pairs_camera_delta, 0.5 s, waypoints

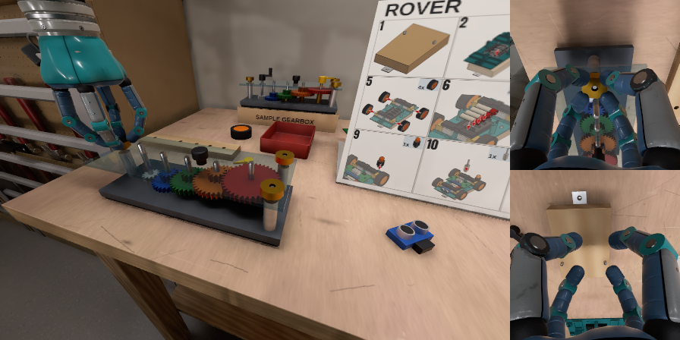R 649 70 -2, 0 84 54, -43 -49 76, 37, tips 0 -25 123, 26 0 123, 0 25 123, -25 0 123. L -211 -50 281, 1 83 55, -42 -50 76, 20, tips 0 15 122, 16 0 122, 0 -18 123, -17 0 122. Base. Head 26 33. Camera 197, 0 -84 -55

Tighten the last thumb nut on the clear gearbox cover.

R: position x=-1 y=+0 z=+1 grip=-1 thumb thumb_x=+0 thumb_y=+0 thumb_z=+0 index index_x=+0 index_y=+0 index_z=+0 middle middle_x=+0 middle_y=+0 middle_z=+0 ring ring_x=+0 ring_y=+0 ring_z=+0 | L: position x=+0 y=+0 z=+0 rotation rx=+0.4 ry=+41.1 rz=+27.3 grip=-20 thumb thumb_x=+0 thumb_y=-12 thumb_z=-6 index index_x=-19 index_y=+0 index_z=-10 middle middle_x=+0 middle_y=+21 middle_z=-11 ring ring_x=+19 ring_y=-1 ring_z=-10 | base forward=+0 left=+0 turn_left=-0.1
